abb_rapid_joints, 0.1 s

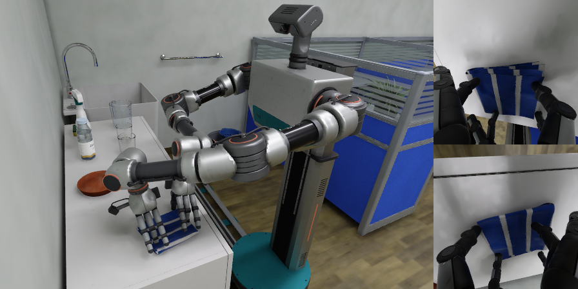R joints 72 7 -93 99 62 -80 3, 538 91 26, 16 15 -98, -3 99 15, 91, tips 0 -55 145, 23 103 129, 0 54 147, -23 103 129. L joints 85 11 -105 47 -85 87 -55, 641 125 28, -16 15 -98, -3 -99 -15, 92, tips 0 56 144, 23 -98 133, 0 -53 147, -23 -102 129. Torso joints 685. Base. Camera 769 778 663, -41 -79 -46, -90 44 5
T_ROB_R: MoveAbsJ [71.8,7.3,-92.9,99.0,61.9,-79.7,2.5], vmax, fine, tool0;
T_ROB_R: g_MoveTo 90.7;
T_ROB_R: Set_thumb [0.0,-54.8,144.9];
T_ROB_R: Set_index [23.0,102.7,128.9];
T_ROB_R: Set_middle [0.0,53.6,146.8];
T_ROB_R: Set_ring [-23.0,102.8,129.0];
T_ROB_L: MoveAbsJ [84.5,11.1,-104.8,46.9,-84.7,87.4,-55.1], vmax, fine, tool0;
T_ROB_L: g_MoveTo 91.8;
T_ROB_L: Set_thumb [0.0,56.0,144.1];
T_ROB_L: Set_index [23.0,-97.7,133.4];
T_ROB_L: Set_middle [0.0,-53.5,146.7];
T_ROB_L: Set_ring [-23.0,-102.2,129.4];
Set_torso [685.2];
Set_base [0.0,0.0,0.0];

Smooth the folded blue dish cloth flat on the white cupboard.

T_ROB_R: MoveAbsJ [71.4,7.6,-92.9,99.1,61.7,-79.0,2.4], vmax, fine, tool0;
T_ROB_R: g_MoveTo 93.6;
T_ROB_R: Set_thumb [0.0,-57.8,144.9];
T_ROB_R: Set_index [23.0,103.1,128.5];
T_ROB_R: Set_middle [0.0,54.0,146.8];
T_ROB_R: Set_ring [-23.0,103.0,128.7];
T_ROB_L: MoveAbsJ [84.3,9.9,-105.0,44.3,-84.9,87.6,-56.2], vmax, fine, tool0;
T_ROB_L: g_MoveTo 92.1;
T_ROB_L: Set_thumb [0.0,56.0,145.1];
T_ROB_L: Set_index [23.0,-101.9,129.4];
T_ROB_L: Set_middle [0.0,-53.8,146.7];
T_ROB_L: Set_ring [-23.0,-101.8,129.5];
